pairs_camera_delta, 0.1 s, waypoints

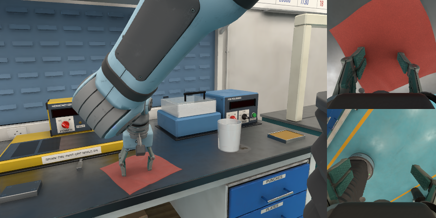R 836 -26 415, 4 98 21, 93 4 -37, 120. L -86 184 671, -8 87 48, 97 -4 23, 70. Camera 339, -4 -98 -21

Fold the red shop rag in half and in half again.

R: position x=+0 y=+1 z=+0 rotation rx=+0.0 ry=+0.0 rz=-0.1 | L: position x=-4 y=-4 z=-3 rotation rx=+0.2 ry=-0.3 rz=-0.1
